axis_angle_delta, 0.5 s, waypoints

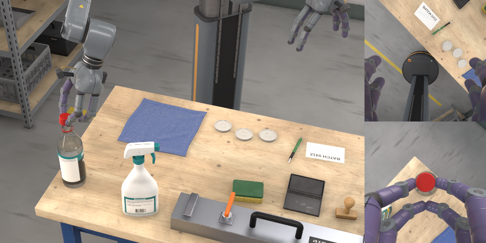R 426 -841 1157, -1 -37 -93, -100 2 0, 27, tips 22 -22 176, 22 24 176, -22 7 170, -22 -7 170. L 532 -63 1274, 0 0 -100, 0 -100 0, 151, tips 22 88 176, 22 -88 176, -22 -88 176, -22 88 176. Camera 1713 -1195 2252, -67 37 -65, 47 88 2

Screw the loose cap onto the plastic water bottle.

right position: -0.8 0.0 -1.4; rotation: 0.02 0.00 1.00 18.1; gripper: 1.2; thumb: 0.0 1.9 -0.8; index: 0.0 -2.8 -1.1; middle: 0.0 -1.0 -0.5; ring: 0.0 1.0 -0.5
left position: 0.0 0.1 0.0; rotation: -0.63 -0.69 0.35 0.1
